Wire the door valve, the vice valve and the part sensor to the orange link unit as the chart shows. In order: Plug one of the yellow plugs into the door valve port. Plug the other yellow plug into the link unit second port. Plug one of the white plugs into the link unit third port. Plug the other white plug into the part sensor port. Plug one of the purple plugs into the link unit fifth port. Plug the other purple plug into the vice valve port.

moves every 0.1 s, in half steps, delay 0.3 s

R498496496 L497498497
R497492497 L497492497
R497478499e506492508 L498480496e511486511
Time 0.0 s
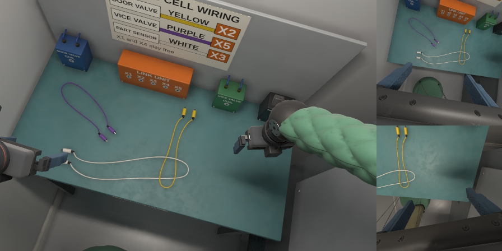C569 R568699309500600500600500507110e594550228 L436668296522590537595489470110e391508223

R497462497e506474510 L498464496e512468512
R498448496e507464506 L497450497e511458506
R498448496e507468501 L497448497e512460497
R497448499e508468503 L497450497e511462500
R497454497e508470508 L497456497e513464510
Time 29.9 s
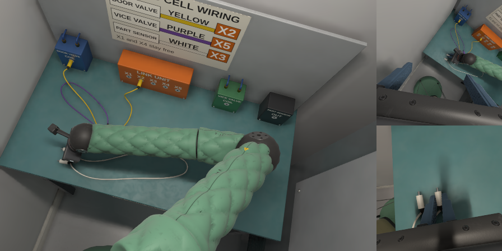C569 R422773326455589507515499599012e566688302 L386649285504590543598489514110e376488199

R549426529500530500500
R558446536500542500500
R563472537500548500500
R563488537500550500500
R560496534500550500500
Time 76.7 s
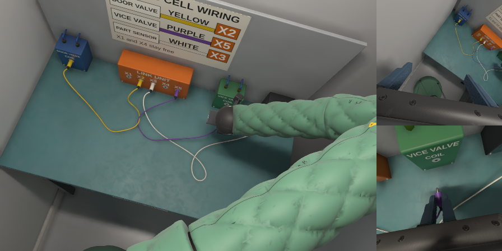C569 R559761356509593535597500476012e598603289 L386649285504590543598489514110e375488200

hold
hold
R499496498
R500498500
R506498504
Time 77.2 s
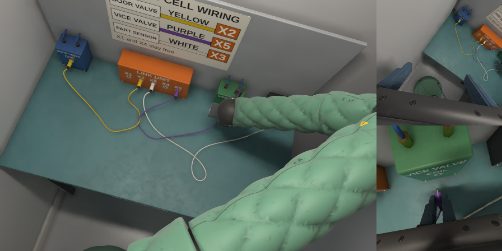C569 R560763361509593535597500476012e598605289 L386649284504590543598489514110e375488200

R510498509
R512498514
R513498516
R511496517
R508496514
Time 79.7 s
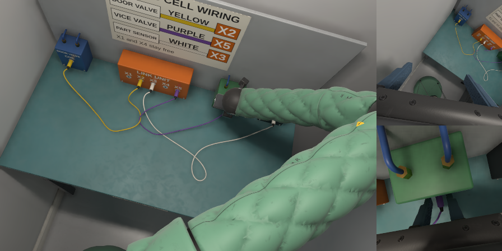C569 R564764370509594534597500475030e598607291 L386649285504590543598489514110e375488200

R496456484
R494436474502500499521
R489420457e500434478
R485418439500500500540e500428470
R482420425500500500535
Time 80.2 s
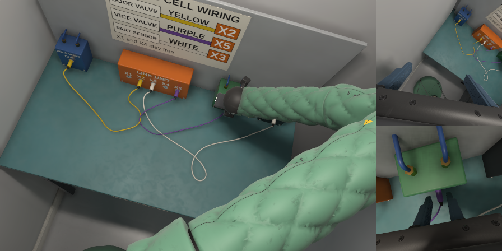C569 R563755366509593535597500475030e598598288 L386649285504590543598489514110e375488200

R480430420500500500534
R481440428
R485452439498498501508
R489466457
R494480474
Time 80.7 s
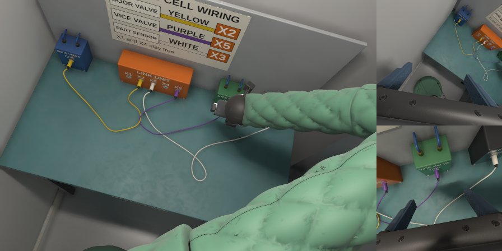C569 R559735348509593535597500475103e597577278 L386649284504590543598489514110e375488200

R496490486
hold
hold
hold
hold
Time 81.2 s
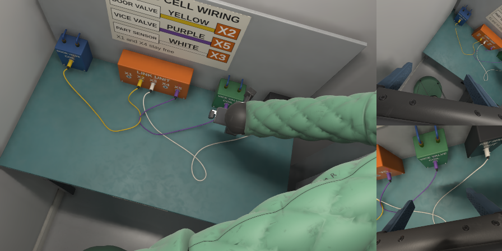C569 R557731342509593534597500476110e597571275 L386649285504590543598489514110e375488200

hold
hold
hold
hold
hold
hold
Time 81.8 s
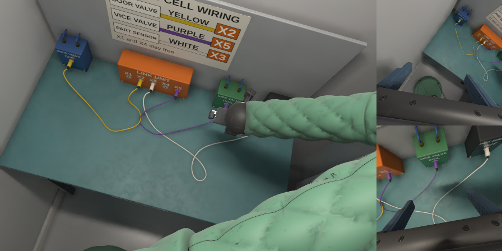C569 R557731342509593534597500476110e597571275 L386649285504590543598489514110e375488200

hold
hold
hold
hold
hold
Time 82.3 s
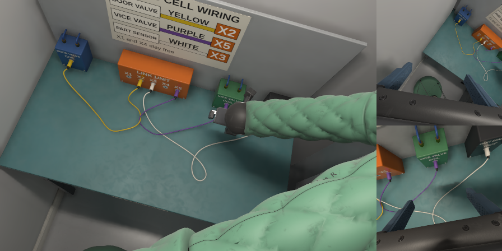C569 R557731342509594534597500476110e597571275 L386649285504590543598489514110e375488200

hold
hold
hold
hold
hold
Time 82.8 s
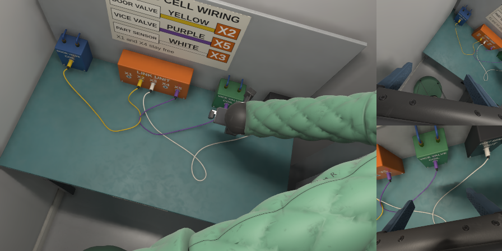C569 R557731342509594534597500476110e597571275 L386649285504590543598489514110e375488200

done
